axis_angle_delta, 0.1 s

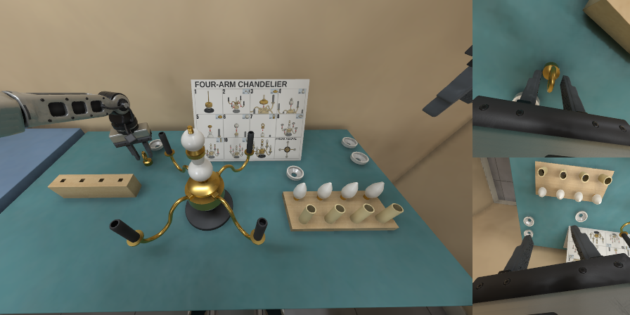R 364 -352 356, 20 -8 -98, -32 94 -14, 64. L 549 351 48, -1 0 -100, -36 93 0, 34. Base. Head 0 46. Camera 121 0 475, 70 0 -72, 0 -100 0

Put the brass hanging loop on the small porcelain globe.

right position: 0.0 0.0 0.0
left position: 0.0 0.0 -1.1; rotation: 0.01 -0.83 0.56 0.6
base: 0.0 0.0 0.0
head: 0.1 -0.2
